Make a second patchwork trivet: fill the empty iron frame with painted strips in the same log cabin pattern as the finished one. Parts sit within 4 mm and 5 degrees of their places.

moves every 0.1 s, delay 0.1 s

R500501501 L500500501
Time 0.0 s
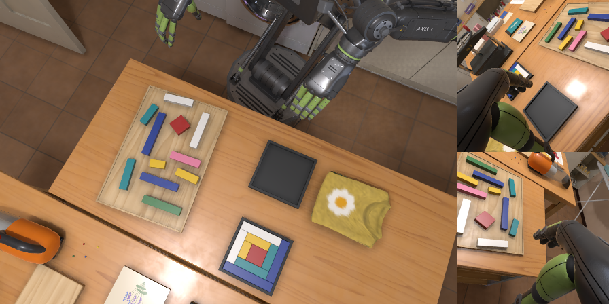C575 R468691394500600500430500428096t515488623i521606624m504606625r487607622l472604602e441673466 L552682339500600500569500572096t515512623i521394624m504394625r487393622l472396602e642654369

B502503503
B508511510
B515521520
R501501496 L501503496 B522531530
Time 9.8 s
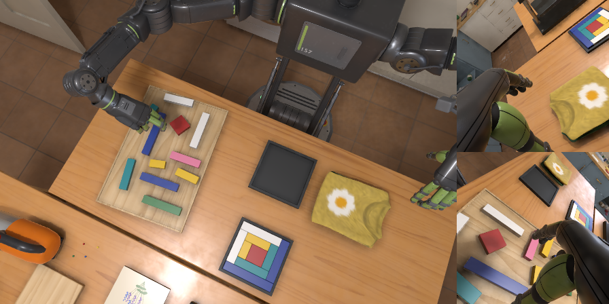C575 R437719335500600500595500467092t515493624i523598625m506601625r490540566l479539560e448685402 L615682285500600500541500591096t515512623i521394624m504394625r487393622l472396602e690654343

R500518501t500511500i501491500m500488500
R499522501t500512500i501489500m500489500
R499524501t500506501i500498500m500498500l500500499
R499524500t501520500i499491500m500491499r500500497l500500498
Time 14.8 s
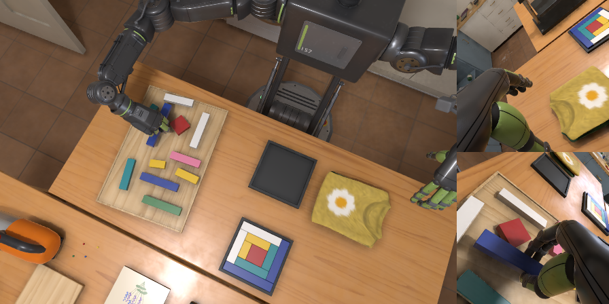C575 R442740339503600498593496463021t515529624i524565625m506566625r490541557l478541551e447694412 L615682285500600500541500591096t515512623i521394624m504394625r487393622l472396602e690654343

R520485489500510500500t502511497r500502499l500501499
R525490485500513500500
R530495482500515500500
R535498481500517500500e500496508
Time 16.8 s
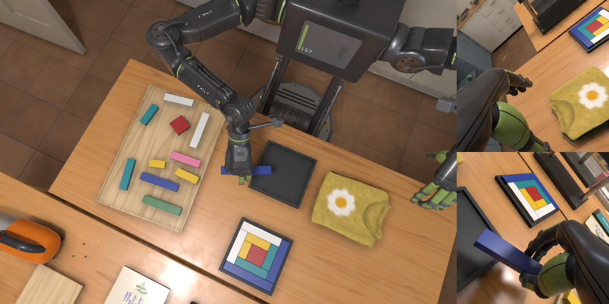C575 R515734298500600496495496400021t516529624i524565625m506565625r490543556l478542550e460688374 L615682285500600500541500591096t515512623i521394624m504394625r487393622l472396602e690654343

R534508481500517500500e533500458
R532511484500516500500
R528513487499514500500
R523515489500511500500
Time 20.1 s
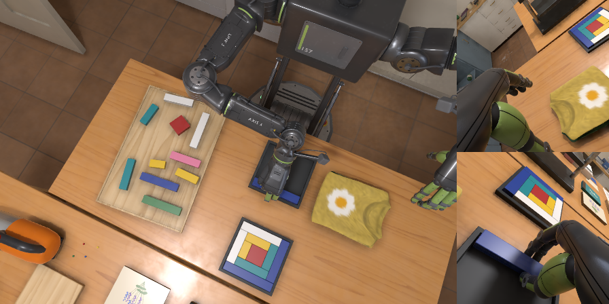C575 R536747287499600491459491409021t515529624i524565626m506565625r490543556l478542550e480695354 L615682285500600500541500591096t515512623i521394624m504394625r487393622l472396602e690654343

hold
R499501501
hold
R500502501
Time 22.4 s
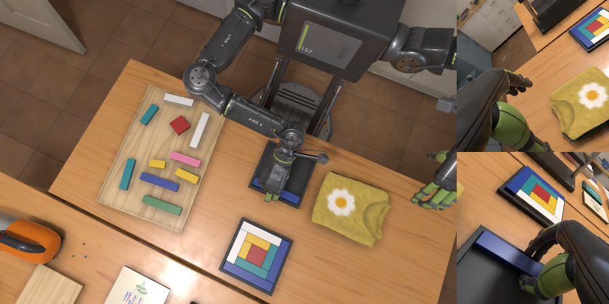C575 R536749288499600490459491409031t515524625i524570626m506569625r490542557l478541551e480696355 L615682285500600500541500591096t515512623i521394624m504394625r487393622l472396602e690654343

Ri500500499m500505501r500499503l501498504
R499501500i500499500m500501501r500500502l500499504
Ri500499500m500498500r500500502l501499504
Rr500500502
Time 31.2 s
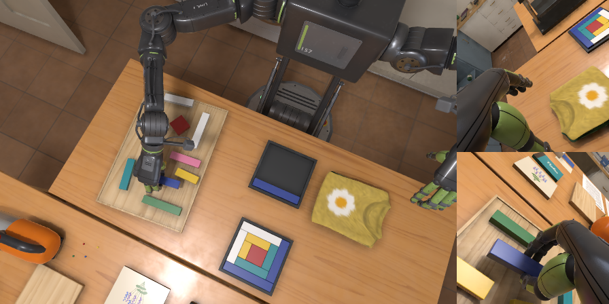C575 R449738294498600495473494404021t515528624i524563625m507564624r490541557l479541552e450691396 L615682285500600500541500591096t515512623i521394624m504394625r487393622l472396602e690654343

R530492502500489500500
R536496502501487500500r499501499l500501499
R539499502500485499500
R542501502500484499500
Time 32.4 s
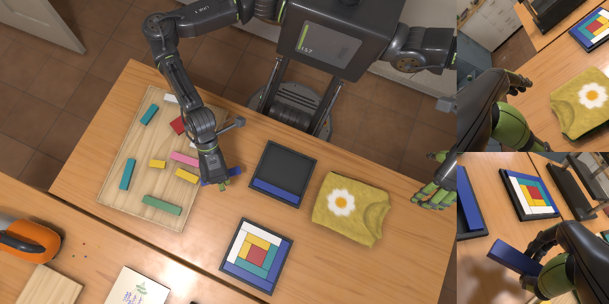C575 R501736296502600495538495407021t515528624i524563625m507564624r490542556l478542551e453691387 L615682285500600500541500591096t515512623i521394624m504394625r487393622l472396602e690654343

R540500499500485500500e509498481
R541500501500485500500
R542500502500485500500
R542501503500485500500t502511497r500501500
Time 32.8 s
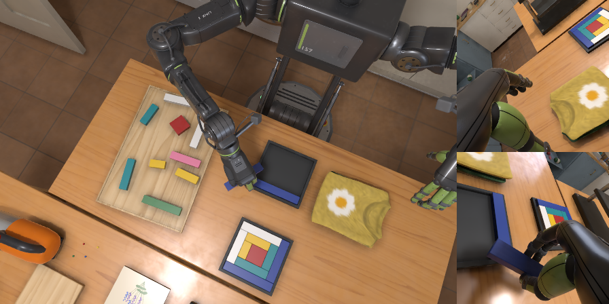C575 R516736296502600496556495417021t515528624i524563625m507564624r490542556l478542551e458691378 L615682285500600500541500591096t515512623i521394624m504394625r487393622l472396602e690653343

R541500503500485499500
R541501502500485499500
R541501501500485500500e517500477
R542502502500485500500
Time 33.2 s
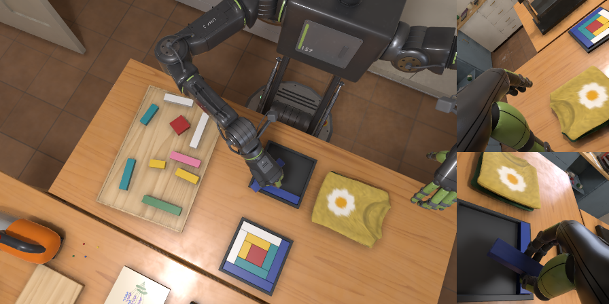C575 R535736297504600497573495432021t516528624i524564625m507564624r490543556l478542551e465692368 L615682285500600500541500591096t515512623i521394624m504394625r487393622l472396602e690654343

R542503502500485500500
R538506501500486499500
R533510502500488499500
R527510501499491500500
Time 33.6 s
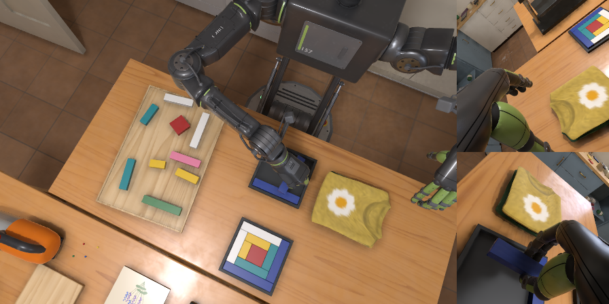C575 R554739298505600498587495451021t516528624i524564625m507564624r490543556l478542551e474695359 L615682285500600500541500591096t515512623i521394624m504394625r487393622l472396602e690654343

R521509500499493500500
R514510500500495500500
R507510500500497500500
R503508501e502501499
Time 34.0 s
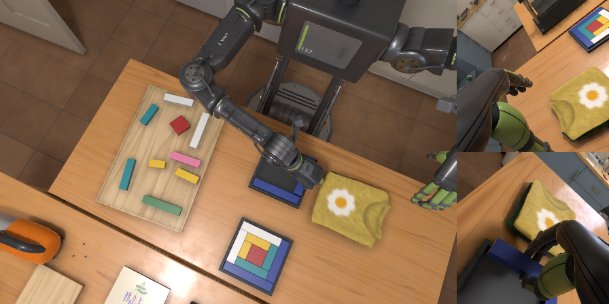C575 R561743297504600498591495459021t516528624i524564625m507564624r490543556l478542551e479698355 L615682285500600500541500591096t515512623i521394624m504394625r487393622l472396602e690654343

R500505501
R499503500
hold
R499500501
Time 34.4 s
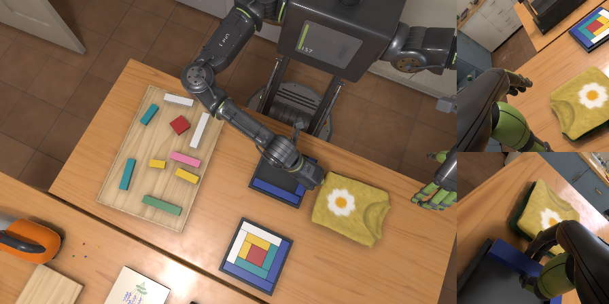C575 R561744297504600498591495459021t516528624i524564625m507564624r490543556l478542551e479698355 L615682285500600500541500591096t515512623i521394624m504394625r487393622l472396602e690654343

hold
hold
R500501502
R500502502
R499504502
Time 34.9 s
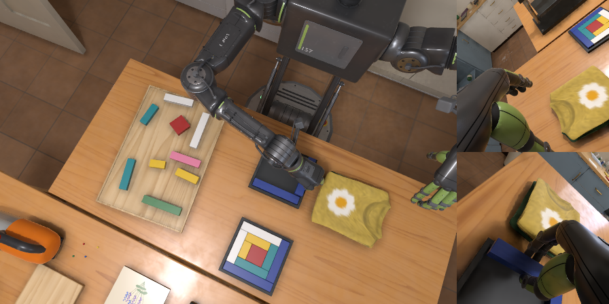C575 R561744298504600498591495459021t516528624i524564625m507564624r490543556l478542551e479698356 L615682285500600500541500591096t515512623i521394624m504394625r487393622l472396602e690654343

R499505502
R500505501
R500505501
R500504501
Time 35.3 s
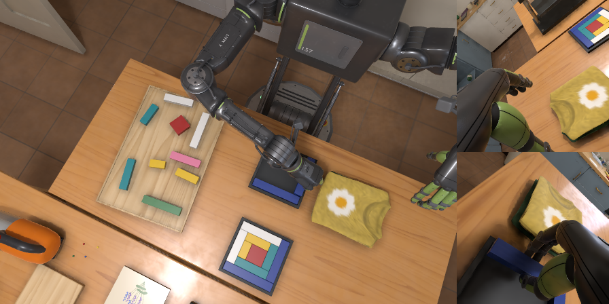C575 R561747298504600498591495459021t516528624i524564625m507564624r490543556l478542551e479699356 L615682285500600500541500591096t515512623i521394624m504394625r487393622l472396602e690654343

hold
R499501500
hold
hold
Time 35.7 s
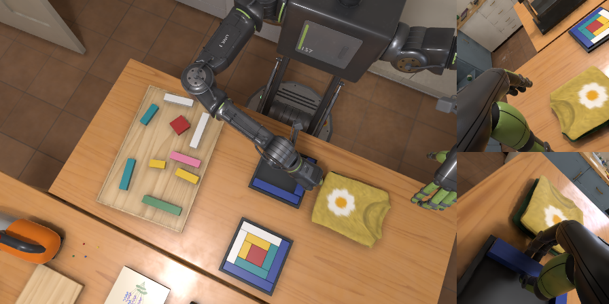C575 R561747298504600498591495459021t516528624i524564625m507564624r490543556l478542551e479699356 L615682285500600500541500591096t515512623i521394624m504394625r487393622l472396602e690654343

R500500501
hold
R500501502
R500502502
R499504501
R499504501
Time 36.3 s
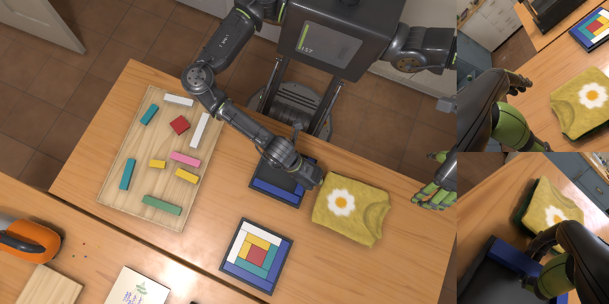C575 R561748298504600498591495459021t516528624i524564625m507564624r490543556l478542551e479700356 L615682285500600500541500591096t515512623i521394624m504394625r487393622l472396602e690654343

R500504501
R501504501
hold
hold
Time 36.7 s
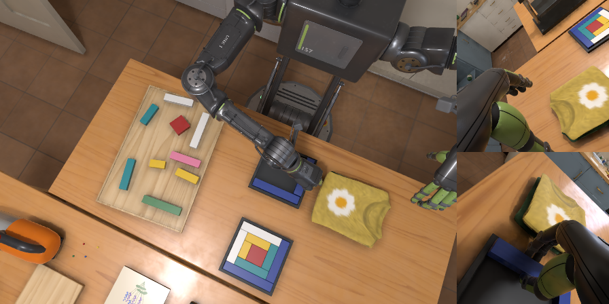C575 R561749298505600498591495459021t516527624i524563625m507564624r490543556l478542551e479700356 L615682285500600500541500591096t515512623i521394624m504394625r487393622l472396602e690654343

Rt501508498i499495499m500498500
Rt500503500i500498500m500499500
Rt500499500i500501500m500501500
Rt500497500i500504500m500503500
Rt500497500i500505500m500504500
hold
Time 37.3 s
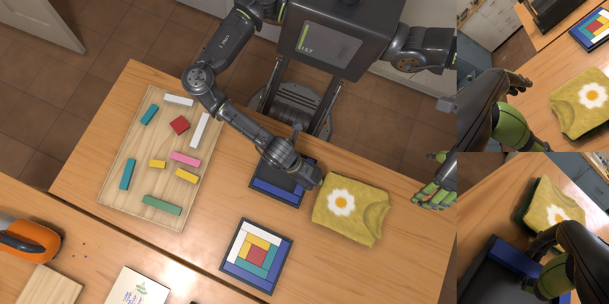C575 R561749298505600498591495459026t515524624i523564625m507566625r490543556l478542551e479700356 L615682285500600500541500591096t515512623i521394624m504394625r487393622l472396602e690654343

Rt501500500
Rt500501500i500503501
Ri500503501
Ri500501500m500501500
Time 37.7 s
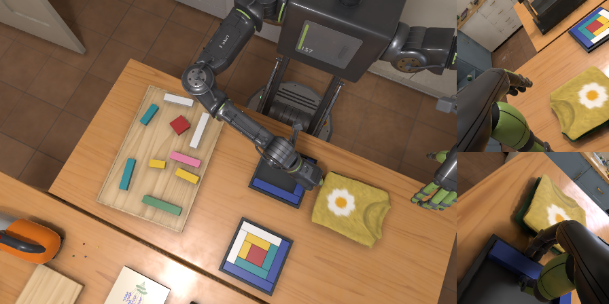C575 R561749298505600498591495459029t515524624i524568626m507568624r490543556l478542551e479700356 L615682285500600500541500591096t515512623i521394624m504394625r487393622l472396602e690654343

R499501501
hold
Ri500499500
Rm500501501
hold
R499501501
Rm500502500
R499502501
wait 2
R499499500
R499497500
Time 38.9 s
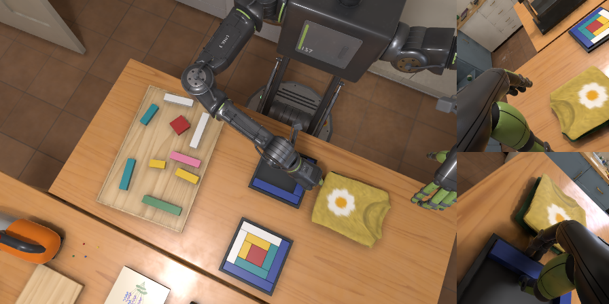C575 R561749298505600498591495459029t515524624i524568625m506569624r490543556l478542551e479700356 L615682285500600500541500591096t515512623i521394624m504394625r487393622l472396602e690654343

R500493500m500499501
R500490501t500499500i500503500m500500501r500499502l500498504
R497489502m500501500r500498506l500499503
R493488504m500501500r500499504l501498506
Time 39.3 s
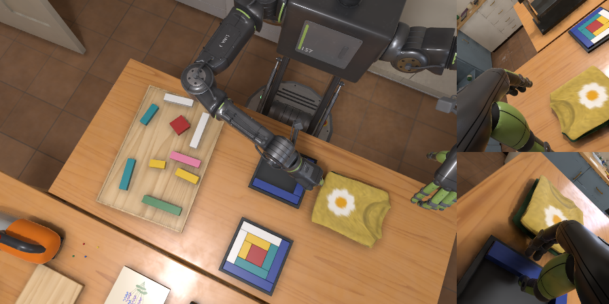C575 R561746298504600498591495459030t515524624i524569625m507569625r490542557l478541553e479699356 L615682285500600500541500591096t515512623i521394624m504394625r487393622l472396602e690654343

R486485508l500500503
R480482512r500500502l500500503
R472483515500499500500l500500502e478490519
R467487518r500500502
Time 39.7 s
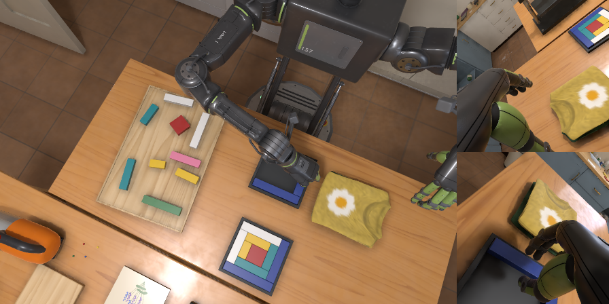C575 R554738302505600498591495459032t515523624i524571625m507570625r490541562l478540557e471695362 L615682285500600500541500591096t515512623i521394624m504394625r487393622l472396602e690654343

R464494520500499500500r500500502
R463499520r500500502l501500501
R462499520501499500500r500500502
R461498519501498500500l500499501e480499530
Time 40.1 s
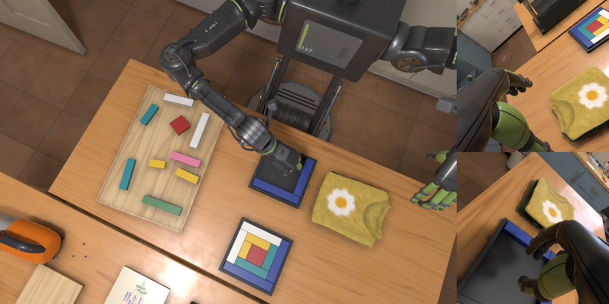C575 R536736311505600497592495460032t515523624i524571625m507570625r490541565l479540559e461695374 L615682285500600500541500591096t515512623i521394624m504394625r487393622l472396602e690653343

R462500519r500499501l500499501
R464502519500499500500r500499501
R464502520500499500500
R464501520
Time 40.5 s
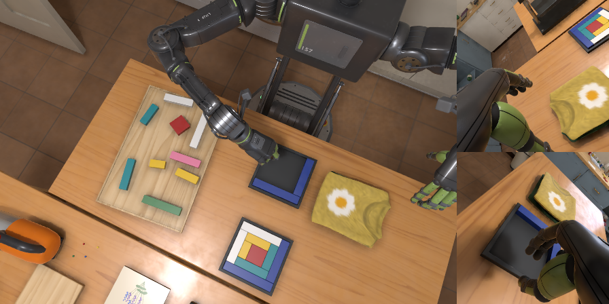C575 R522736317505600497592495462032t515523624i524571625m507570625r490540566l479539560e453696388 L615682285500600500541500591096t515512623i521394624m504394625r487393622l472396602e690654343

R464501520501498500500
R464500519e491496529
R464500519
R464501519500499501500
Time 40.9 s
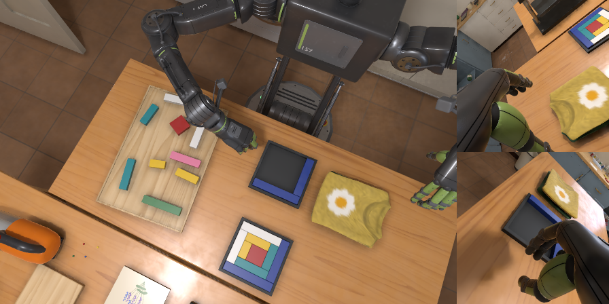C575 R506735326505600498593494464032t515523624i524571625m507570625r490540566l479539560e449695402 L615682285500600500541500591096t515512623i521394624m504394625r487393622l472396602e690653343

R463504518
R462506518500499500500
R462509518501498500500
R465512518
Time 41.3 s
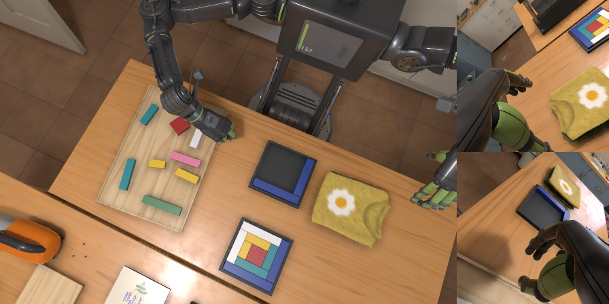C575 R489737334505600497594495465032t515523624i524571625m507570625r490540566l479539560e447696413 L615682285500600500541500591096t515512623i521394624m504394625r487393622l472396602e690653343

R472512515
R478511512
R486509508500499500500
R492508505
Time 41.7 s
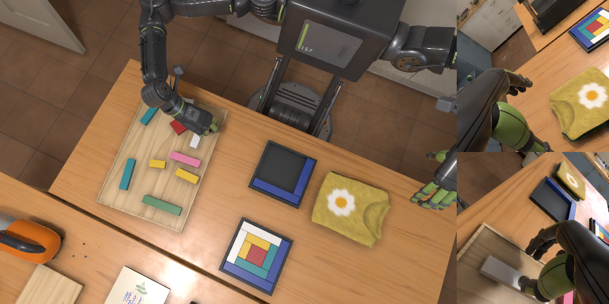C575 R477742339505600498594495466032t515523624i524571625m507570625r490540566l479539560e447696419 L615682285500600500541500591096t515512623i521394624m504394625r487393622l472396602e690653343

R497504502
R499502501
hold
hold
hold
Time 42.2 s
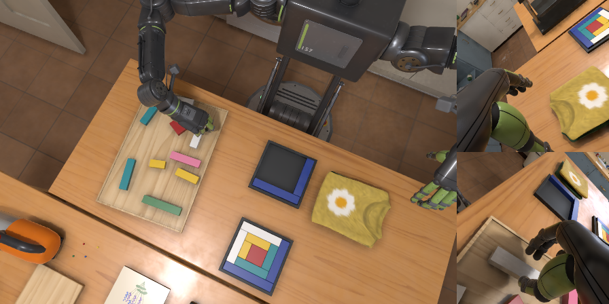C575 R476743340505600498594495467032t515523624i524571625m507570625r490540566l479539560e447696420 L615682285500600500541500591096t515512623i521394624m504394625r487393622l472396602e690653343

hold
hold
R501500499
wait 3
R499503501
R499506502
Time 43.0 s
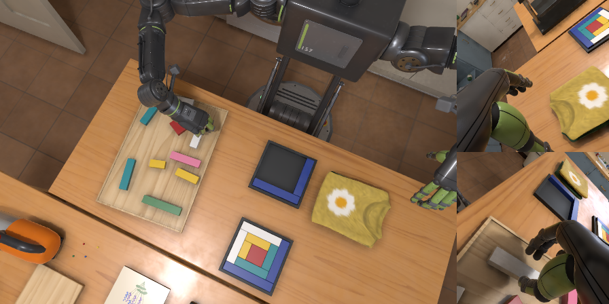C575 R476743340505600498594495467032t515523624i524571625m507570625r490540566l479539560e447697419 L615682285500600500541500591096t515512623i521394624m504394625r487393622l472396602e690653343

R499509502
R499509501
R499508501
R500507501
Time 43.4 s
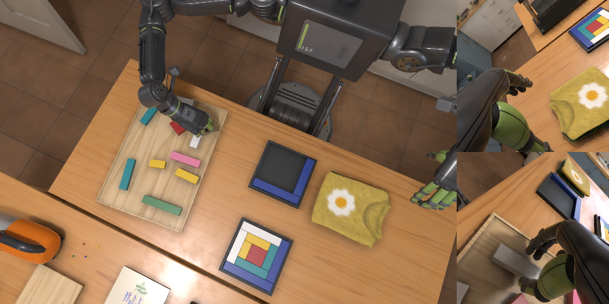C575 R475746340505600498594495467032t515523624i524571625m507570625r490540566l479539560e447698420 L615682285500600500541500591096t515512623i521394624m504394625r487393622l472396602e690653343

R500506502
R500504501
R500502501
hold
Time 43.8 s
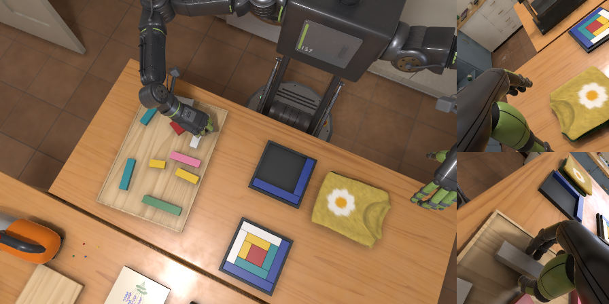C575 R475748341505600498594495467032t515523624i524571625m507570625r490540566l479539560e447698420 L615682285500600500541500591096t515512623i521394624m504394625r487393622l472396602e690653343

Rt500504500i500495500m500495500
hold
Rt500504500i500495500m500495500
Rt500504500i500495500m500495500
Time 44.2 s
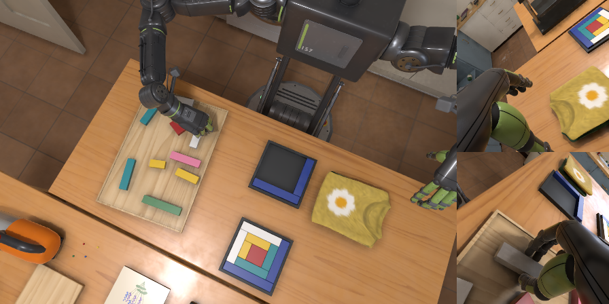C575 R475748341505600498594495467024t515527624i524566626m507566625r490540566l479539560e447698420 L615682285500600500541500591096t515512623i521394624m504394625r487393622l472396602e690653343

R500501500t500499500i500495500m500499500
Rt500501500i500499500m500499500
Rt500506499i500498499m500497499r500500499l500500499
Rt501512497i499497498m499495498r500500497l501500497
Rt501513497i499495499
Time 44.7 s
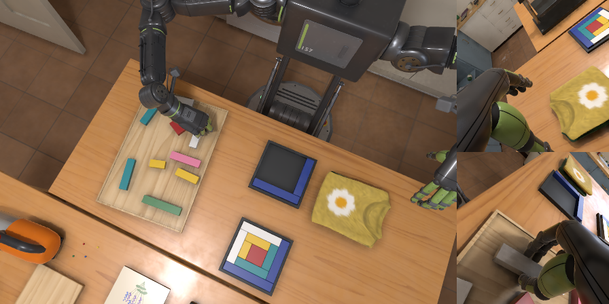C575 R475748341505600498594495467022t515527624i524564625m507564626r490540565l479539559e447698420 L615682285500600500541500591096t515512623i521394624m504394625r487393622l472396602e690653343

Ri499494499m500494498r500500497l501501497
R501498500r500500497l501500497
R501495500m500494498l500500498
R500491500i499494498r500500497l500500498e499494500
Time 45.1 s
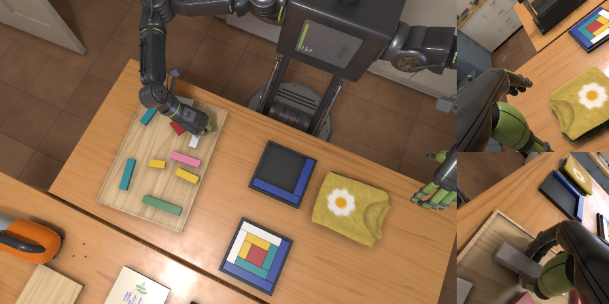C575 R476748341505600498594495467021t515528624i524564626m507564625r490540561l479539555e447698420 L615682285500600500541500591096t515512623i521394624m504394625r487393622l472396602e690653343

R500488500
R502485499500501500500r500501497l500501498
R505484498500503500500
R509485498500506500500
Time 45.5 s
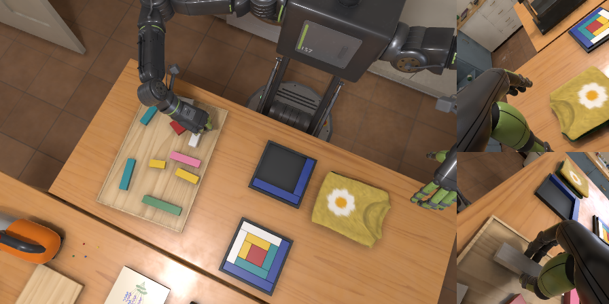C575 R476742340505600498594495466021t515528624i523564625m506564625r490540558l479540553e447695420 L615682285500600500541500591096t515512623i521394624m504394625r487393622l472396602e690654343

R513487497500508500500r500501499l500501499
R518490495500511500500
R523492493500514500500
R526496491500516500500r499501499l500501499
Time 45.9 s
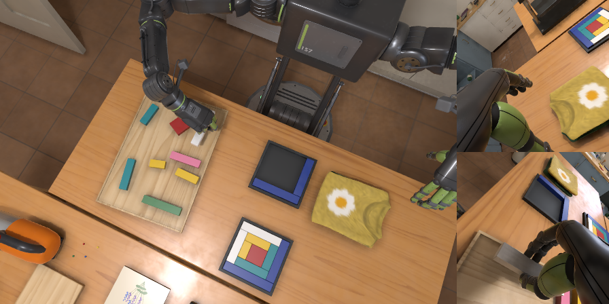C575 R484736338504600498586495450021t515528624i523564625m506564625r490541557l478541552e446694421 L615682285500600500541500591096t515512623i521394624m504394625r487393622l472396602e690654343

R528500490499518500500
R530502490499518500500
R530502491500518499500
R529502491500518499500e500496488
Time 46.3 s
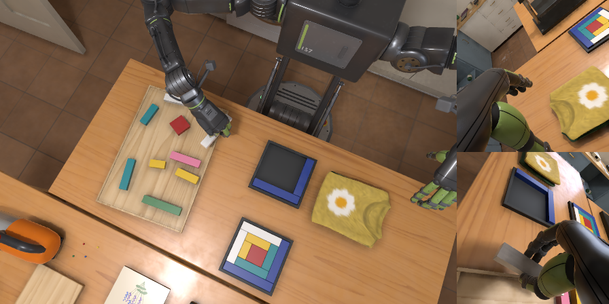C575 R495736334503600496573495431021t515528624i523564625m506564625r490542556l478542551e446694419 L615682285500600500541500591096t515512623i521394624m504394625r487393622l472396602e690654343

R528501490500518500500
R529500490500519500500
R529500490500519500500
R529500490500518500500
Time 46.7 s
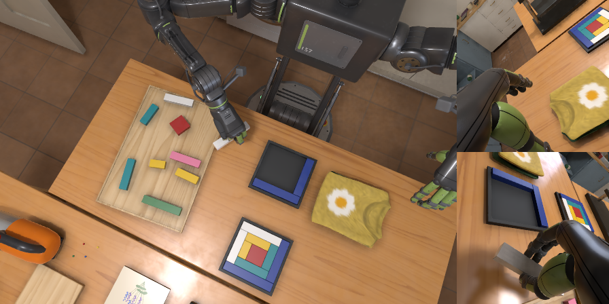C575 R508736330502600496551495414021t515528624i523564625m506564625r490542556l478542551e447693410 L615682285500600500541500591096t515512623i521394624m504394625r487393622l472396602e690654343

R530500490500518500500
R529500490500519500500
R528500490499519500500
R527500490499519500500
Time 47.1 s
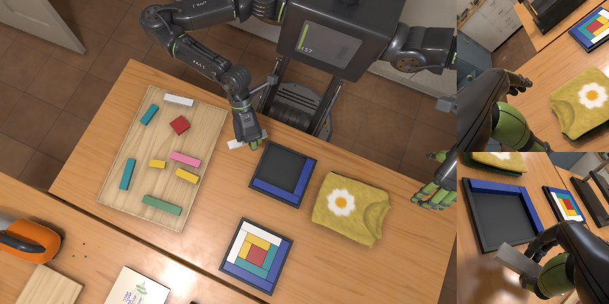C575 R520736326501600496526496403021t515528624i523564625m506564625r490542556l478542551e451695393 L615682285500600500541500591096t515512623i521394624m504394625r487393622l472396602e690654343

R527499490500518500500
R528499491500518500500
R529501491500518500500e530499452
R529503492500518500500
